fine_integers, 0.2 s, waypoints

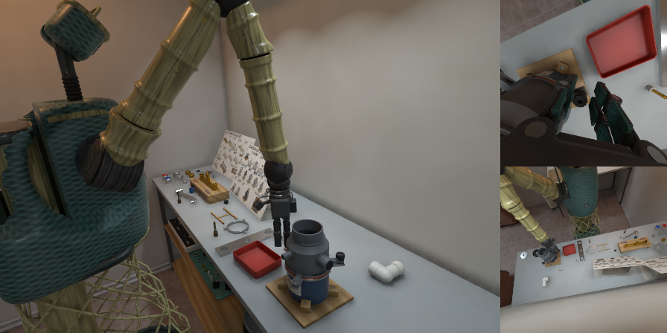R 466 -447 149, -1 -4 -100, 71 70 -3, 32. Base. Camera -88 -1032 667, 57 75 -32, 78 -62 -7
46586,-44722,14883,12039,28908,-593,3241,0,0,0

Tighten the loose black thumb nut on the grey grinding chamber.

46185,-45340,14947,4715,31049,-727,3242,-6,3,-2
